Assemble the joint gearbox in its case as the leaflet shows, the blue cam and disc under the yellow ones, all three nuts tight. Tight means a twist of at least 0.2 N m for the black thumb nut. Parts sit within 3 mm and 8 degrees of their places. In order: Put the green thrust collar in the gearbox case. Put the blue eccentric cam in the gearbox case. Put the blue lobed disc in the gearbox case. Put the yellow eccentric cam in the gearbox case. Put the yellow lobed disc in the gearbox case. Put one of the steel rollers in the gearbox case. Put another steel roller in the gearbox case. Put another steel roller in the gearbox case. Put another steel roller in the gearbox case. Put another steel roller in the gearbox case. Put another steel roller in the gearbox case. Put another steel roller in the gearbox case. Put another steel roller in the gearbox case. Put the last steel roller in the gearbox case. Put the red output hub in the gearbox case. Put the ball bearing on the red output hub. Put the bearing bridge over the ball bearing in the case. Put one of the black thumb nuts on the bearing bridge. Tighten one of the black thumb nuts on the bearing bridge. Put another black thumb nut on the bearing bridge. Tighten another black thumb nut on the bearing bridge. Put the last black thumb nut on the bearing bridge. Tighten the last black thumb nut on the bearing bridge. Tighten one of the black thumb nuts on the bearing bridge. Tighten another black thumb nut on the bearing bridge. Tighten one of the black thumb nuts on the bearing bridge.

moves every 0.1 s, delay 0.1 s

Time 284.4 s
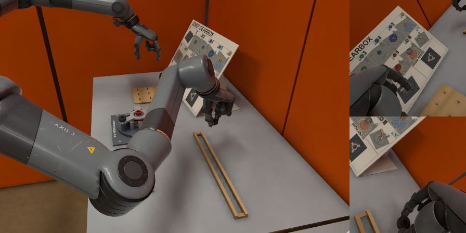C531 R530612439502600498576500565010t516528623i525563625m506545564r487542557e482583337 L476596532500600500400500505045t516496624i527412625m506456575r487459567e369532509

R448499532500501500500
R449500532e494507524
R449501532
R449501532
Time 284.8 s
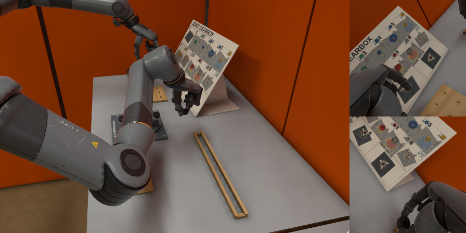C531 R507612453502600498577500564010t516528623i525563625m506545564r487542557e479586348 L476596532500600501400500505045t516496624i527412625m506456575r487459567e369532509

R449500532
R450499532
R450500531
R452500530e488500533
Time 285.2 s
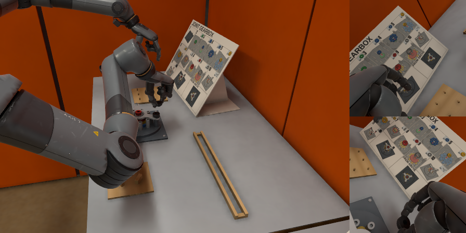C531 R485612466502600498576500564010t516528623i525563625m506545564r487542557e474589362 L476596532500600500400500505045t516496624i527412625m506456575r487459567e369532509

R457501527e493494529
R467505521e498490522
R478508514e499493514
R489509508
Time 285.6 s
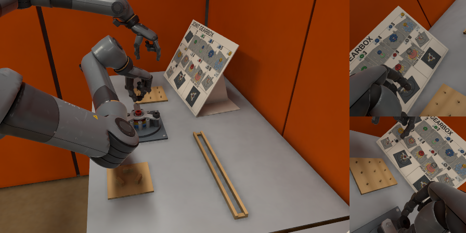C531 R470614476502600498576500564010t516528623i525563625m506545564r487542557e472586372 L476596532500600500400500505045t516496624i527412625m506456575r487459567e369532509

R496507503
hold
hold
hold
R500500500500500501500
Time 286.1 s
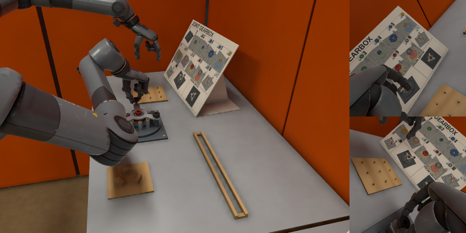C531 R469616477502600498576500565010t516528623i525563625m506545564r487542557e471586372 L476596532500600500400500505045t516496624i527412625m506456575r487459567e369532509

R500501501501500502500
R500502502
R500504501
R500505500
